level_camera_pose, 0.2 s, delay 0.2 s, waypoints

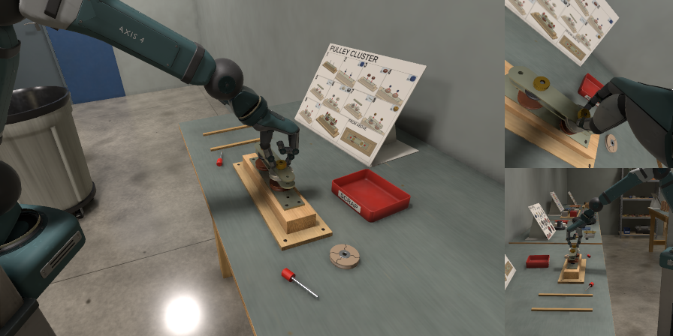R 40 375 651, 0 100 0, 97 0 26, 10, tips 15 30 125, 16 64 126, 6 45 69. Base. Camera 505, -3 51 86, 100 7 0
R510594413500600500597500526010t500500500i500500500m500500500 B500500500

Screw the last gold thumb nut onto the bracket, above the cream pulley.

R510594413500600500597500526016t495496500i505504500m500500499
